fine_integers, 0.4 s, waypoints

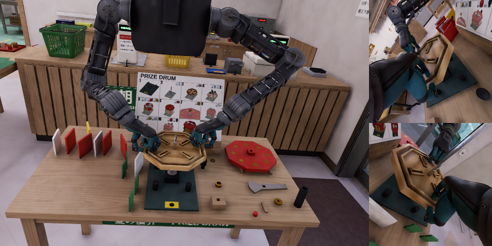R 426 -57 957, 23 9 -97, 10 99 12, 10, tips 17 29 107, 18 64 108, 6 45 63, -10 42 56. L 375 155 958, 23 -10 -97, -8 99 -12, 10, tips 19 -29 107, 18 -63 109, 6 -45 62, -10 -43 56. Base. Camera 1208 -11 1516, -88 9 -47, 5 99 10
42573,-5660,95704,1589,29051,1560,984,1683,2929,10682,1774,6351,10815,637,4475,6296,-991,4244,5640,37513,15543,95849,-1316,29080,-1613,1006,1930,-2885,10733,1793,-6253,10878,618,-4530,6232,-1000,-4264,5566,0,0,0

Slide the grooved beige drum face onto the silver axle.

42465,-5618,90656,1639,29022,1589,0,1811,4267,9989,2072,4873,9995,638,4477,6287,-989,4247,5633,37548,15543,90810,-1430,29072,-1630,0,2218,-4309,10036,2093,-4671,9901,623,-4438,6321,-998,-4268,5558,37,0,0
